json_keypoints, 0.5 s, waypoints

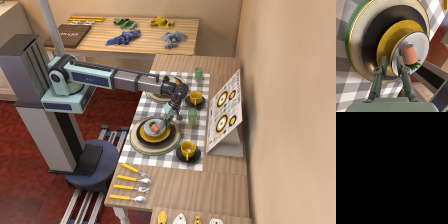R 631 -140 67, -41 -24 -88, -76 -45 47, 22. Camera 855 -1214 1181, -13 72 -68, 99 14 -4
{"arm": {"points": [679.7, -111.6, 173.1, 647.0, -130.7, 57.3, 615.0, -149.4, 77.1]}}

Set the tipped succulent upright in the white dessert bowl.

{"arm": {"points": [676.0, -90.7, 235.1, 679.5, -108.6, 110.0, 617.1, -148.5, 139.3]}}
